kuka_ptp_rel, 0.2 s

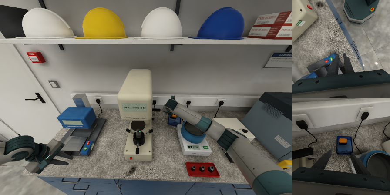R joints 58 25 -64 87 27 -89 74, 779 -204 1043, 52 -22 -83, -40 -92 0, 80. L joints 38 94 -68 132 65 -52 -66, 390 463 1041, 24 -10 -96, -90 36 -26, 19. Torso joints 915. Camera 144 5 1659, 83 2 -56, 3 -100 0

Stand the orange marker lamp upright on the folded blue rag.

R: PTP_REL {A1 -1.32, A2 -0.25, A3 0.15, A4 7.19, A5 -0.97, A6 -6.86, A7 4.34}
